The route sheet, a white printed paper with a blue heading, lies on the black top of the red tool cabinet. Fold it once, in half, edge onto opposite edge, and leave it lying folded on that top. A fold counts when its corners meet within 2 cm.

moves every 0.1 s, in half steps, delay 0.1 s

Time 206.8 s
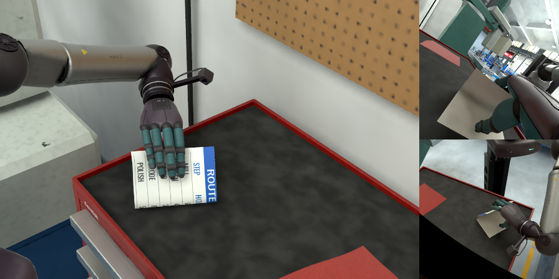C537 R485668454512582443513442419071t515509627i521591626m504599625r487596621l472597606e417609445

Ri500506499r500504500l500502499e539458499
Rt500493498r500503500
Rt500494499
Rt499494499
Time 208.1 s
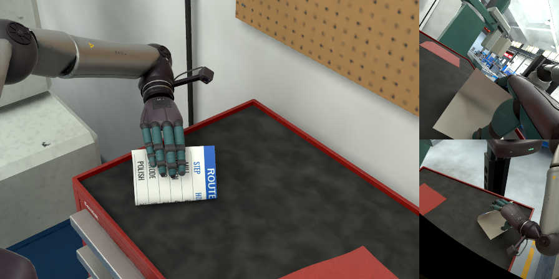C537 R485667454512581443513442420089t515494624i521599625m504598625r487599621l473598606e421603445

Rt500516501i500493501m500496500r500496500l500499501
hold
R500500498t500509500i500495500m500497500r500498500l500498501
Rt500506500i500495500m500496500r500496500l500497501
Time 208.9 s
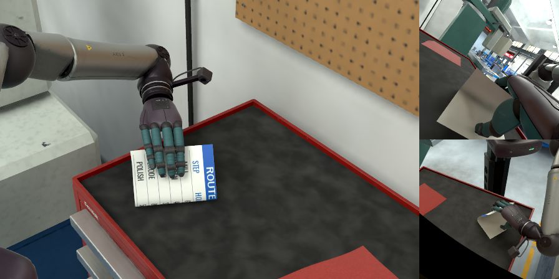C537 R484668455512582444513442419069t515507626i521590626m504592625r487592622l472593608e420605445

R500500500t500504500i500497500m500497500
R500502502t500510500i500494500m500496500e511498498
Rt500515500i500492500m500495500r500498500l501498500e513496499
Rt500513500i500492501m500495500r500497500l500497500
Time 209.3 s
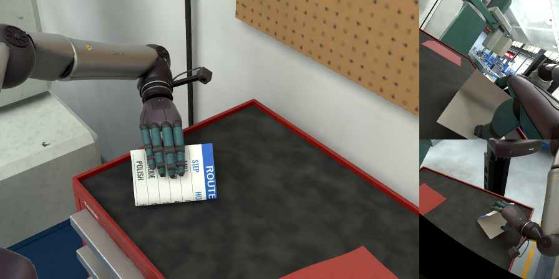C537 R484668456512582444513442419069t515506625i521590625m504590625r487588621l472590609e420605445

Rt500494499i500501500m500499500r500502500l500502499
Rm500501500
hold
Rt500496500
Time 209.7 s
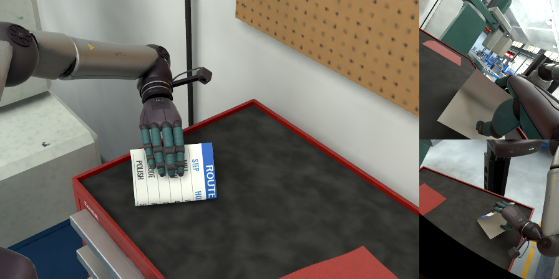C537 R484668456512582444513442419060t515512625i521586626m504587625r487587622l472589609e421604445

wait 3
R500500500t500505500i500496500m500495500r500495500l500495501
R500500500502500500500
R500500500i500496500
Rt500505500m500499500r500494500l500495500
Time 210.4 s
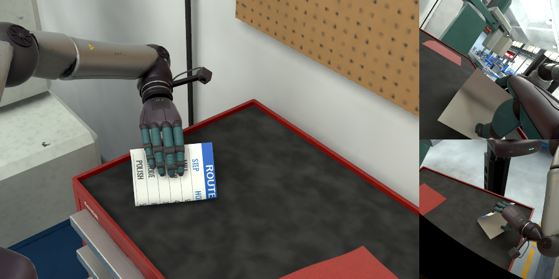C537 R484668456512582444513443419061t515508624i521585625m504584625r487585621l472587609e422604445

Rt500501500i501500500r500498500l500499500
Ri500499500r500501500l500501500
Rl500503500
hold
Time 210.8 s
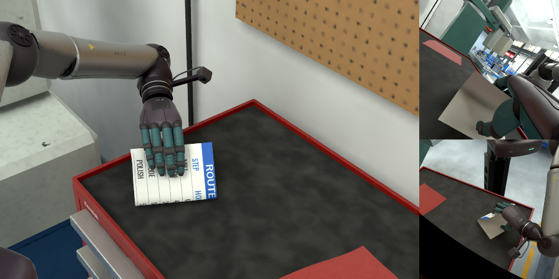C537 R484668456512582444513443419058t515511624i521584626m504583625r487583622l472585609e421604445

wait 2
R500498498506500499500t500503500i500498500m500498500r500498500l500498500
R501498496510500500500t500504500m500499500r500494500l500494500
R501498496514500501500t500509500i500496500m500498500r500494500l500494500
R500502498514500503500t500505500i500495500m500495500r500495500l500496500
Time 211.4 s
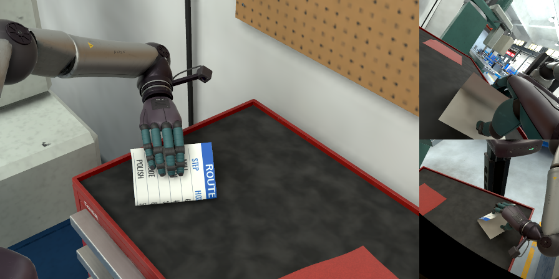C537 R484668456512584447513445417054t515513624i521582626m504582625r487582622l472583609e421602445

R500504502514500503500i500495500l500498500
R499506504516500504500t500499500i500499500m500499500r500497500l500497500
R499512504516500502500t500504500i500498500m499500500r500496500l500496500
R499514506516500502500t500499500i500499500r500499500l500499500
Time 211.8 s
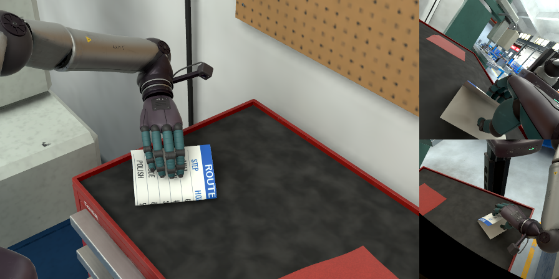C537 R484669457511588454514452413045t515517624i521577626m504578625r487576622l472578609e420599444

R501514502518500502500t500505500i500496500m500498500r500497500l500497500
R502512499522500503500t500499500i500499500m500497500r500502500l500502500
R502510492530500505500
R501510488537500507500t500496500m500499500
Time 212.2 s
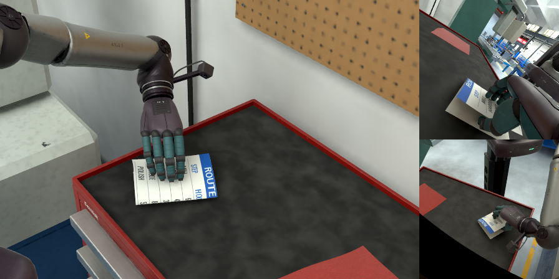C537 R484672458510593463515462409040t515521624i521574626m504577625r487574622l472576609e419595444

R501510488541500508500i500501500
R500510490537500507500t500494501
R500508492526500504500
Rt500493501
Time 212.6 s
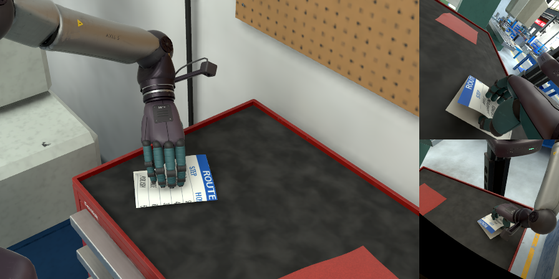C537 R484673457506599485516484402039t515521624i521575625m504576625r487576622l472578609e417583441

Rt500493501
Rt499493500i501504500
Rt499493500i500501500
Rt499493500
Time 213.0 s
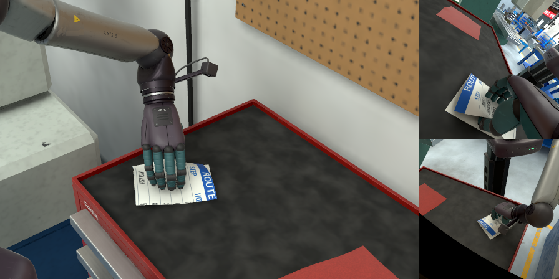C537 R484674457505599491516490402042t515519624i521576625m504576625r487576622l472578609e416580440

hold
hold
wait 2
R501502504491500502500t500498501r500496500l500496500
R500502508487502503500t500506500i500497500m500498500r500494500l500494500
